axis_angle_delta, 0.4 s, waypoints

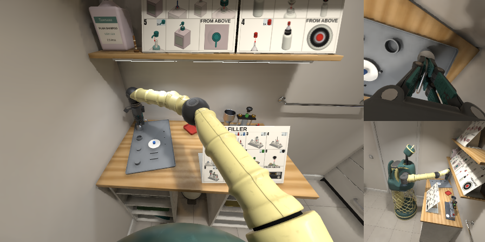R 851 333 77, 0 0 -100, 98 20 0, 7. Base. Camera 137 2 641, 79 2 -61, 3 -100 0

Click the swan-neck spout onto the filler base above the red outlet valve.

position: 0.0 -0.1 2.6; rotation: 0.46 -0.84 -0.30 0.1; gripper: 0.0
base: 0.0 0.0 0.0
